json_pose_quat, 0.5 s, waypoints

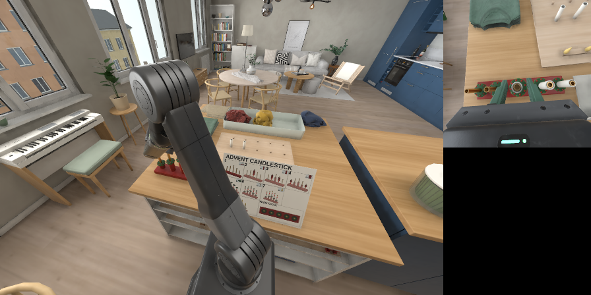R 450 410 211, 53 0 -85, 0 -100 0, 40. Base. Head 15 40. Camera -87 24 755, 74 19 -64, 25 -97 0
{"arm": {"position": [0.450, 0.410, 0.211], "rotation": [0.001, -0.961, 0.002, -0.277], "gripper": 0.040}, "base": [0.000, 0.000, 0.000], "head": [0.256, 0.700]}

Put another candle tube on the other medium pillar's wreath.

{"arm": {"position": [0.504, 0.359, 0.254], "rotation": [-0.008, -0.961, 0.033, -0.276]}, "head": [0.253, 0.700]}
